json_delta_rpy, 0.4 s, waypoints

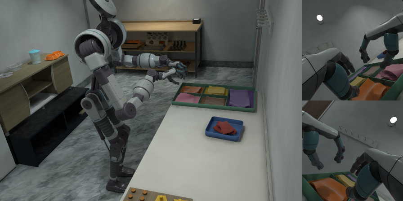R 557 254 130, 67 24 -71, 67 23 71, 46, tips 21 25 153, 30 91 155, 5 91 154. L 566 363 131, 58 -40 -71, -58 40 -71, 45, tips 21 -25 153, 30 -91 155, 6 -91 155. Base. Camera 804 -1841 1024, -21 87 -45, 98 20 -7

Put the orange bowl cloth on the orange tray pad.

{"right": {"position": {"x": -9.0, "y": -51.9, "z": 7.3}, "rotation": {"roll": 0.0, "pitch": 0.1, "yaw": 0.0}, "grip": 0.46, "thumb": {"thumb_x": 0.7, "thumb_y": -6.5, "thumb_z": 0.0}, "index": {"index_x": 0.0, "index_y": 6.2, "index_z": 0.0}, "middle": {"middle_x": 0.0, "middle_y": 5.6, "middle_z": 0.0}}, "left": {"position": {"x": -12.5, "y": 11.5, "z": 11.8}, "rotation": {"roll": 0.0, "pitch": 0.1, "yaw": 0.0}, "grip": 0.45, "thumb": {"thumb_x": 0.9, "thumb_y": 6.1, "thumb_z": 0.0}, "index": {"index_x": 0.0, "index_y": -5.0, "index_z": 0.0}, "middle": {"middle_x": 0.0, "middle_y": -5.2, "middle_z": 0.0}}, "base": {"forward": 0.0, "left": -0.2, "turn_left": 0.0}}
